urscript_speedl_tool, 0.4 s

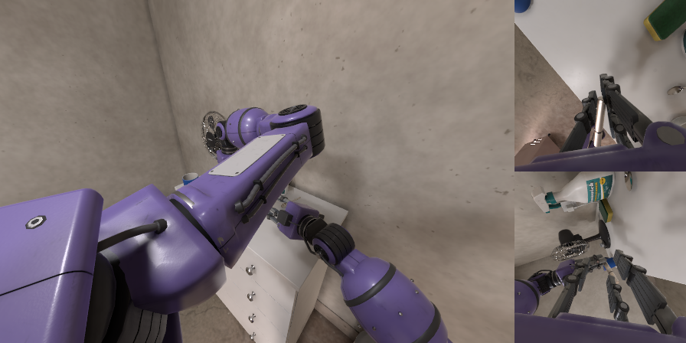R 53 386 468, -47 24 85, -32 85 -42, 40. L -105 417 614, 0 100 0, 89 0 45, 13. Camera 547, 0 49 87, 100 0 0

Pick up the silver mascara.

speedl(in_tool([-0.014, -0.005, 0.055, 0.00, 0.00, 0.00]), a=5) # right
rq_move(176) # right
speedl(in_tool([-0.036, 0.046, -0.099, 0.00, 0.00, -0.96]), a=5) # left
rq_move(241) # left
